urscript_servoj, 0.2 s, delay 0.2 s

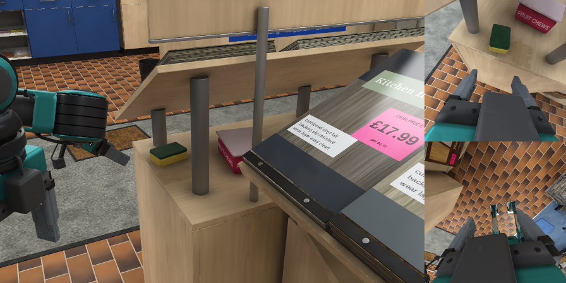R joints 105 4 -88 79 -75 96 -104, 431 52 237, 0 0 -100, 0 -100 0, 94. L joints 86 14 116 128 158 78 78, 201 615 65, 40 61 -68, 84 -54 0, 78. Torso joints 106. Camera 762 -224 554, -30 86 -42, 94 33 0
servoj([1.8413, 0.0714, -1.5341, 1.3843, -1.3149, 1.6738, -1.8103]) # right
rq_move(0) # right
servoj([1.5032, 0.2418, 2.0290, 2.2419, 2.7550, 1.3592, 1.3649]) # left
rq_move(43) # left
set_torso([0.106])

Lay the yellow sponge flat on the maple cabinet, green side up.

halt
